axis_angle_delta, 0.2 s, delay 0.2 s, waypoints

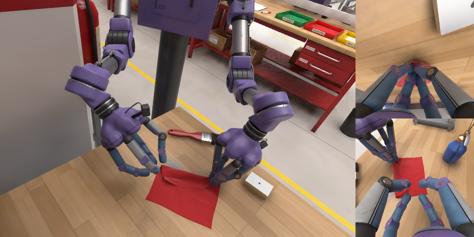R 772 97 998, 19 73 -65, 57 -62 -53, 36, tips 0 -27 179, 27 0 179, 0 28 178, -28 0 178. L 717 286 937, 24 -30 -93, 16 95 -26, 0, tips 0 11 182, 13 1 181, 2 -5 181, -9 2 183. Camera 1151 152 1506, -76 -3 -65, -18 97 16

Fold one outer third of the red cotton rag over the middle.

right position: 0.0 0.0 0.0; gripper: 3.7; thumb: 0.0 0.0 0.1; index: 0.0 0.0 0.0; middle: 0.0 0.1 0.0; ring: 0.0 0.0 0.0
left position: -0.2 0.0 -0.2; rotation: -0.40 0.86 -0.31 0.3; thumb: 0.0 -3.3 -2.3; index: -4.4 -0.1 -3.4; middle: -0.2 4.4 -3.3; ring: 4.9 -0.1 -3.5
